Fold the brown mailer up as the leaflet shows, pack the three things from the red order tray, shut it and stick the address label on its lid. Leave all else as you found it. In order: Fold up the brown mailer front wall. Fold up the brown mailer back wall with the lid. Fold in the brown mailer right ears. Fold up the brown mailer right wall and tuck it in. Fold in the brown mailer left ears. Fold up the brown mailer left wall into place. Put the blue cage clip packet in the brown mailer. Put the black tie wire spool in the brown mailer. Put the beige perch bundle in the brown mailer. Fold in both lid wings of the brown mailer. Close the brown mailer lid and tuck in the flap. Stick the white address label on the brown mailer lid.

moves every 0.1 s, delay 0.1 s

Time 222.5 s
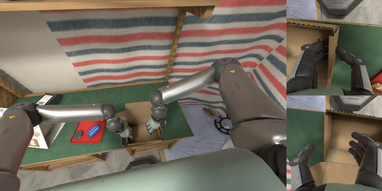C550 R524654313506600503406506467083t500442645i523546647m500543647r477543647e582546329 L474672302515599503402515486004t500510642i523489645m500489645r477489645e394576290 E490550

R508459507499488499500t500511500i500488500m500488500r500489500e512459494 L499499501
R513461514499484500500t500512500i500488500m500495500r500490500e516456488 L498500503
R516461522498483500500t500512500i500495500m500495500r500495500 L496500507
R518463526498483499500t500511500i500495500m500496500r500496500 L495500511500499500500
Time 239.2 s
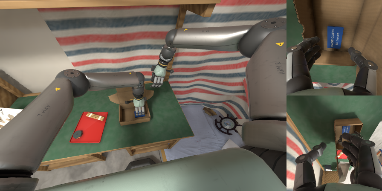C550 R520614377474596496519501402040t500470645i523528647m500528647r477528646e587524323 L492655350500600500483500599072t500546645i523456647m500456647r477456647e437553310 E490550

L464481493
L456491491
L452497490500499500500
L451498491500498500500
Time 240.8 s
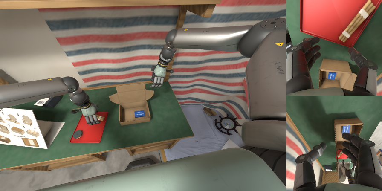C550 R520614377474596496519501402040t500470645i523528647m500528647r477528646e588524324 L412652326500600500473500596072t500546645i523456647m500456647r477456647e373546273 E490550

L460505476500497501500
L462506477499497500500
L465508479500498500500
L469509481500498500500
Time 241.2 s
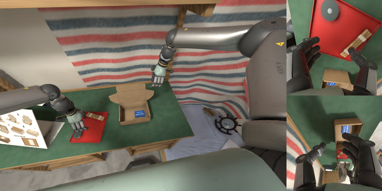C550 R520614377474596496519501402040t500470645i523528647m500528647r477528646e587524324 L395655316500600500470500595072t500546645i523456647m500456647r477456647e364547259 E490550

L472510483500498500500
L472512483500498500500
L475513485e495503487
L477514487500499501500
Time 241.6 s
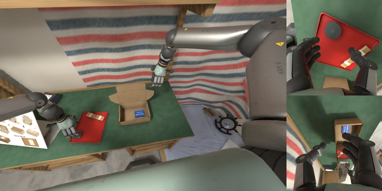C550 R520614377474596496519501402040t500470645i523528647m500528647r477528646e587524324 L383661309501600500468500595072t500546645i523456647m500456647r477456647e361549250 E490550

L485509492500499501500
hold
hold
hold
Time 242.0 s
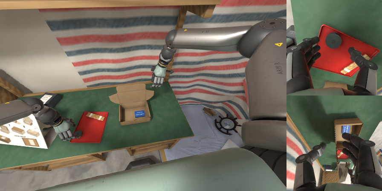C550 R520615377474596496519501402040t500470645i523528647m500528647r477528646e587524324 L379664307500600500467500594072t500546645i523456647m500456647r477456647e361550249 E490550

hold
L501499499
hold
L503499499
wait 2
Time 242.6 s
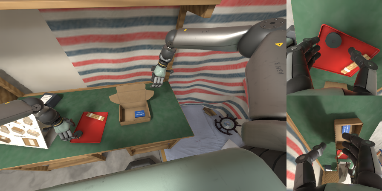C550 R520615377474596496519501402040t500470645i523528647m500528647r477528646e587524324 L380664307500600500467500594072t500546645i523456647m500456647r477456647e361550249 E490550

hold
L502507502500492500500t500499500
L503514503500485500500t500496500i500502500m500502500r500502500
L504516503500483500500t500499500i500501500m500501500r500501500
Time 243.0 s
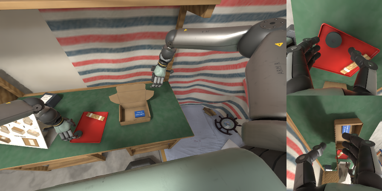C550 R520615377474596497519502402040t500470645i523528647m500528647r477528646e587524324 L380666308500600500459500591072t500545645i523456647m500456647r477456647e361552251 E490550

L504513503501483500500t500497500i500502500m500502500r500502500
L503512502500483500500t500499500m500501500
L502511501500485500500t500499500
L502510500500491500500t500501500
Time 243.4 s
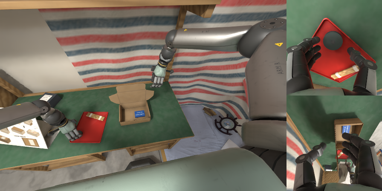C550 R520615377474596496519501402040t500470645i523528647m500528647r477528646e587524324 L381672309500600500438500578068t500543645i523458647m500458647r477458647e362555254 E490550

L501508499
L501507499
L501507499
L500506498
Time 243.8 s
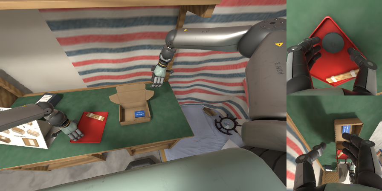C550 R520615377474596496519501402040t500470645i523528647m500528647r477528646e587524324 L382676309500600500434500575069t500544645i523458647m500458647r477458647e363557255 E490550

L500505498
hold
hold
hold
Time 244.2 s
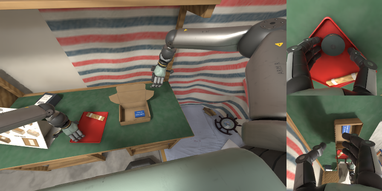C550 R520615377474596496519501402040t500470645i523528647m500528647r477528646e587524324 L382678309500600500434501575069t500544645i523458647m500458647r477458647e363558255 E490550

Lt500498500i500502500m500502500r500502500
Lt500495500i500505500m500505500r500505500
hold
Lt500495500i500505500m500505500r500505500
Lt500495500i500505500m500505500r500505500
Lt500495500i500505500m500505500r500505500
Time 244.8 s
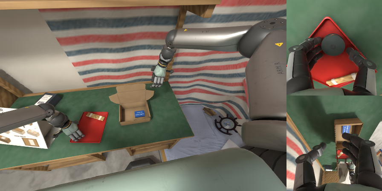C550 R520615377474596496519501402040t500470645i523528647m500528647r477528646e587524324 L382678309500600500434501575059t500539645i523463647m500462647r477463647e363558255 E490550

Lt500495500i500505500m500505500r500505500
Lt500495500i500505500m500505500r500505500
Lt500500499i500505500m500501500r500505500
Li500500499r500505500
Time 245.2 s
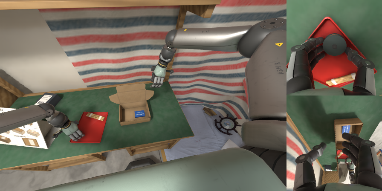C550 R520615377474596496519501402040t500470645i523528647m500528647r477528646e587524324 L382678309500600500434501575052t500536645i523467647m500466647r477469647e363558255 E490550

Lr500505500
Li500499500r500505500
Lt500500501r500505500
Lr500505500
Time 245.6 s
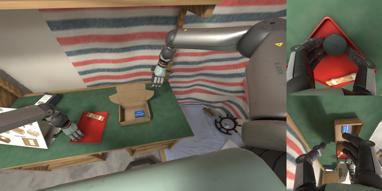C550 R520615377474596496519501402040t500470645i523528647m500528647r477528646e587524324 L382678309500600500434501575053t500537644i523466646m500466647r477474647e363558255 E490550

Lr500505500
L501498499r500505500
L501494500r500505500
L501488500r500505500
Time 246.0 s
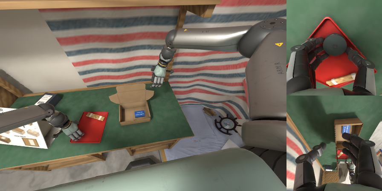C550 R520615377474596496519501402040t500470645i523528647m500528647r477528646e587524324 L382678309500600500434501575054t500537645i523466647m500466647r477480647e363558255 E490550

L502481501501501500500r500505500
L506476502500504500500r500505500
L512472505500505500500r500505500
L518470507500506500500r500505500
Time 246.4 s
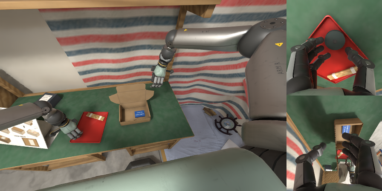C550 R520615377474596496519501402040t500470645i523528647m500528647r477528646e588524324 L383670310500600500437500577053t500537645i523466647m500466647r477486647e362554253 E490550

L522475509500506500500r500505500
L526481512500506500500r500506500
L529484513499506500500r500506500
L531485515499506501500t500498500i500501500m500501500r500501500e513492528
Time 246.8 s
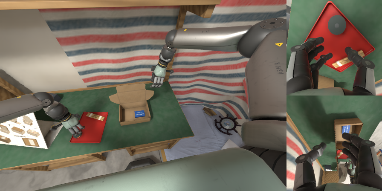C550 R520615377474596496519501402040t500470645i523528647m500528647r477528646e587524324 L393660315500600500444500583053t500537645i523466647m500466647r477492647e364551259 E490550

L534485517500506500500t500494499i500503500m500503500r500501499
L537485518500506500500t500498500i500502500m500502500r500502500
L540487518500506500500t500496500i500504500m500504500
L541490518500506500500t500495500i500505500m500506500
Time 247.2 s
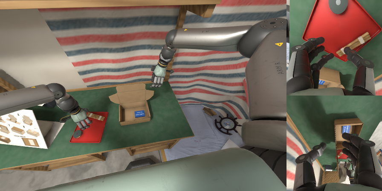C550 R520615377474596496519501402040t500470645i523528647m500528647r477528646e587524324 L408654323500600500452500587048t500534645i523468647m500468647r477494647e371548271 E490550

L544492520500506500500i500505500
L544492520500506500500t500495500i500506500m500506500e529496535
L542494519500506500500t500494500i500506500m500506500
L542496518501506500500t500494500i500506500m500506500
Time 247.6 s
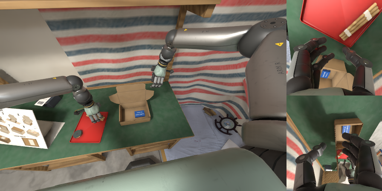C550 R520615377474596496519501402040t500470645i523528647m500528647r477528646e587524324 L426651332500600500460500592037t500529645i523474647m500474647r477495647e382547285 E490550

L543498516500507500500t500494500i500506500m500506500
L543498515500507500500t500494500i500506500m500506500
L543498514500507500500t500494500i500506500m500506500
L542498512501508500500t500494500i500506500m500506500e535499522
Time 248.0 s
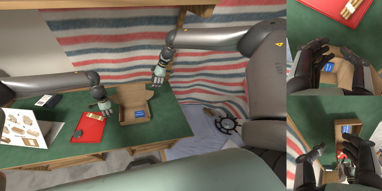C550 R520615377474596496519501402040t500470645i523528647m500528647r477528646e587524324 L444650339500600499469500595023t500522645i523481647m500481647r477495647e396548296 E490550

L542498510501509499500t500494500i500506500m500506500
L541499510500508499500t500494500i500506500m500506500
L538502509500506500500t500494500i500506500m500506500
L534506507501504500500t500494500i500506500m500506500
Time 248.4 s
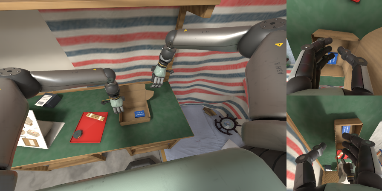C550 R520615377474596496519501402040t500470645i523528647m500528647r477528646e587524324 L462650345500600499481501598010t500516645i523488647m500488647r477495647e411549304 E490550

L528512505t500494500i500506500m500506500
L520518503t500494500i500505500m500505500
L510523501500500500500t500494500
L502527499t500497499i500503499m500503499r500502499
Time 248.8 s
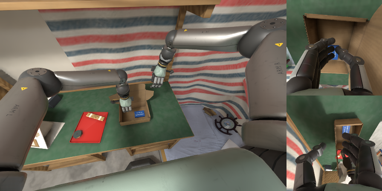C550 R520615377474596496519501402040t500470645i523528647m500528647r477528646e587524324 L473657347500600500483500599000t500510645i523494647m500494647r477496647e420554307 E490550

L499531499t500493496i500505498m500506497r500504498
L498532499t500491496i500505498m500507497r500505498
L499528499t500489495i500505498m500508497r500505498
L499522499
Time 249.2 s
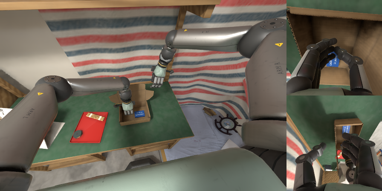C550 R520615377474596496519501402040t500470645i523528647m500528647r477528646e587524324 L473670347500600499483501599000t500507644i523499645m500494647r477499645e423563307 E490550

L499517499t500492496m500508497r500501499
L499512499t500494497i500499500m500507497r500499500
L500508498i500499500
L500505499t500493496m500508496r500499500
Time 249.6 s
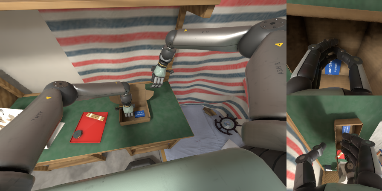C550 R520615377474596496519501402040t500470645i523528647m500528647r477528646e587524324 L473677347500600500483500599000t500506644i523501645m500493648r477501644e425567307 E490550

L500502499t500492496i500501500r500501500
hold
Lm500509497
hold
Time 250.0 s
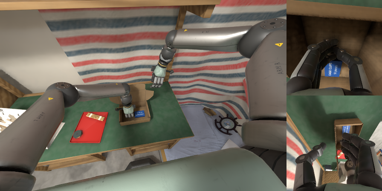C550 R520615377474596496519501402040t500470645i523528647m500528647r477528646e587524324 L473678347500600500483500599000t500505644i523501645m500493648r477501644e425567307 E490550

hold
L499499499t500493497m500509497r500499500
L498499499i500499500
L497499499t500494497
Lm500508496
hold
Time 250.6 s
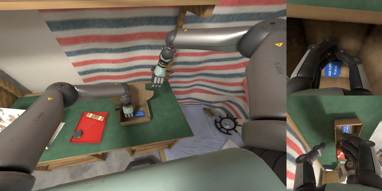C550 R520615377474596496519501402040t500470645i523528647m500528647r477528646e587524324 L472678347500600500483500599000t500506644i523501645m500493648r477501644e424567306 E490550

Lt500493496m500509496
Lt500492496i500501500r500501500
L500496499t500496498i500497501m500505498r500497501
L500491499t500513501i500481503m500489500r500481503
L500482500t500530502i500470503m500473500r500466503e498487502
L500472500t500535501i500467501m500467499r500464501
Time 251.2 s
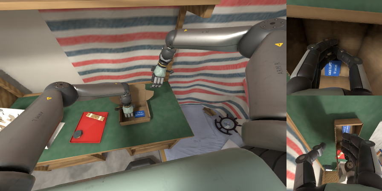C550 R520615377474596496519501402040t500470645i523528647m500528647r477528646e587525323 L473676347500600500483500599004t500510644i523491647m500488647r477491646e424564307 E490550

L499464499t500529500i500477500m500475499
L498459497i500482499m500486499r500484499
L493461496t500509499
L486466496r500496500
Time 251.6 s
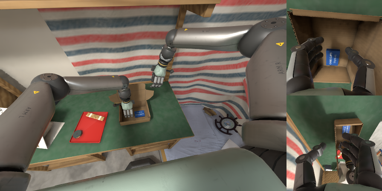C550 R520614377474596496519501402040t500470645i523528647m500528647r477528646e587524323 L472660347500600500483500599064t500541645i523462647m500459647r477460647e418553307 E490550

L475476494
L463485491
L455492488
L453495488e465493482
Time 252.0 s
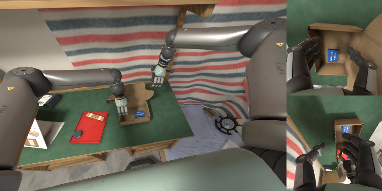C550 R520615377474596496519501402040t500470645i523528647m500528647r477528646e587524323 L460651344500600500483500599068t500544645i523458647m500458647r477458647e405548301 E490550

L453498487
L454499486
L454501484
L455503482
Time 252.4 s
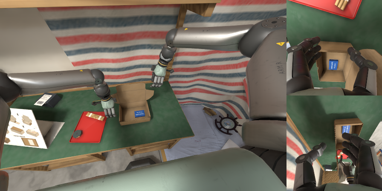C550 R520614377474596496519501402040t500470645i523528647m500528647r477528646e587524323 L440649339500600500483500599068t500544645i523458647m500458647r477458647e389546291 E490550

L456503480500499500500e471498474
L458503479
L459503479
L459504479
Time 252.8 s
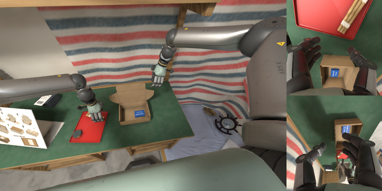C550 R520613377474596496519501402040t500470645i523528647m500528647r477528646e587524323 L421651330500600500482500598068t500544645i523458647m500458647r477458647e376545278 E490550

L460505479
L462506479e483501474
L463507479
L465508480
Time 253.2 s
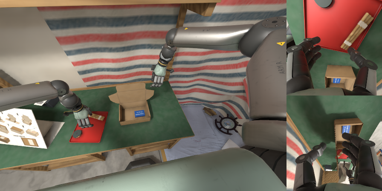C550 R520613377474596496519501402040t500470645i523528647m500528647r477528646e588524324 L404653321500600500483500598068t500544645i523458647m500458647r477458647e367546265 E490550

L467509481
L470510484500499501500
L473512486
L475514486
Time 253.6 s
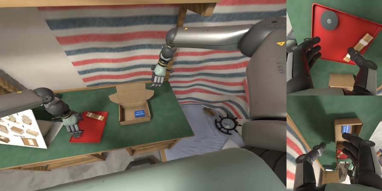C550 R520613377474596496519502402040t500470645i523528647m500528647r477528646e588524324 L390658314500600500482500598068t500544645i523458647m500458647r477458647e363548255 E490550

L477515487500500500500
L479517488
L484514491
hold
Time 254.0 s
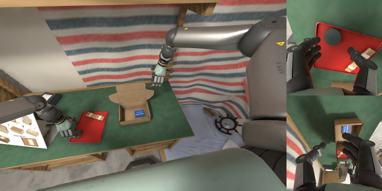C550 R520613377474596496519501402040t500470645i523528647m500528647r477528646e587524324 L380665309500600500482500598068t500544645i523458647m500458647r477458647e361551250 E490550

hold
hold
L501499499
hold
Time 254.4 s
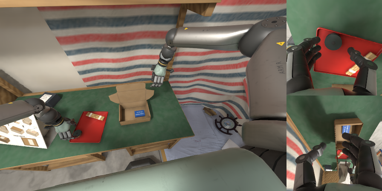C550 R520613377474596496519501402040t500470645i523528647m500528647r477528646e587524324 L379666308500600500482500598069t500544645i523458647m500458647r477458647e361551250 E490550

hold
L502499499
hold
hold
hold
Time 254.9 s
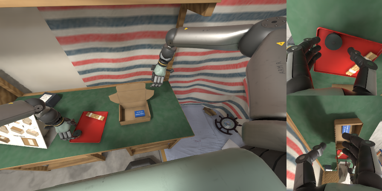C550 R520613377474596496519501402040t500470645i523528647m500528647r477528646e587524324 L379666308500600500482500598069t500544645i523458647m500458647r477458647e361551250 E490550

L501506500500501500500
L501513501499502500500
L500514501499502500500e504511510
L500513501499502500500
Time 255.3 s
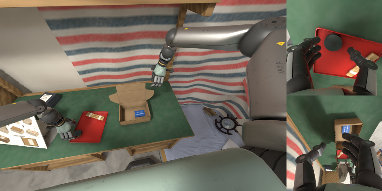C550 R520613377474596496519501402040t500470645i523528647m500528647r477528646e587524324 L379670309500600499484501599069t500544645i523458647m500458647r477458647e362554253 E490550

L501511499
L502508499
L501507499
L501507500
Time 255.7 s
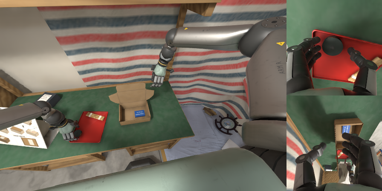C550 R520613377474596496519501402040t500470645i523528647m500528647r477528646e587524324 L379675309500600498485502599069t500544645i523458647m500458647r477458647e363556254 E490550

L501505500
L500503499
L500501499
hold
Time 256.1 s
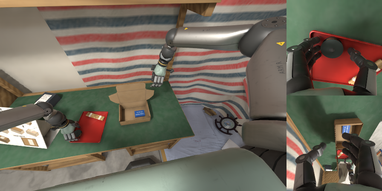C550 R520613377474596496519501402040t500470645i523528647m500528647r477528646e587524324 L379677309500600498485502599069t500544645i523458647m500458647r477458647e363557255 E490550

hold
Lt500496500i500503500m500503500r500503500
Lt500495500i500505500m500505500r500505500
hold
Lt500495500i500505500m500505500r500505500
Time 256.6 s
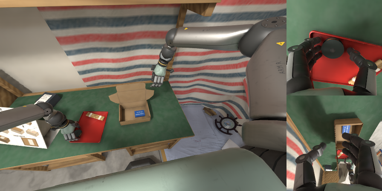C550 R520613377474596496519501402040t500470645i523528647m500528647r477528646e587524324 L379677309500600499485502599063t500541645i523462647m500461647r477461647e363557255 E490550

Lt500495500i500505500m500505500r500505500
Lt500495500i500505500m500505500r500505500
Lt500495500i500505500m500505500r500505500
Lt500495500i500505500m500501500r500505500
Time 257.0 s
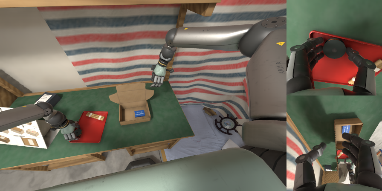C550 R520613377474596496519501402040t500470645i523528647m500528647r477528646e587524324 L379677309500600499485501599056t500538645i523467647m500465647r477467647e363557255 E490550

Lt500501500i500505500r500505500
Lt500501500i500505500r500506500
Li500506500r500506500
Li500506500r500506500
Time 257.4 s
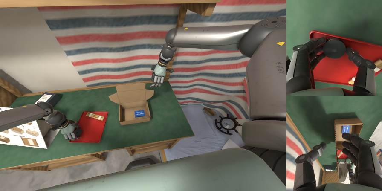C550 R520613377474596496519501402040t500470645i523528647m500528647r477528646e587524324 L379677309500600498485502599056t500538645i523473647m500464647r477472647e363557255 E490550

Li500506500r500502500
Lt500499500i500501500
Lt500491499i500503499m500505499r500504499
Lt500483497i500507498m500508499r500508498
Lt500478495i500510497m500510498r500511497
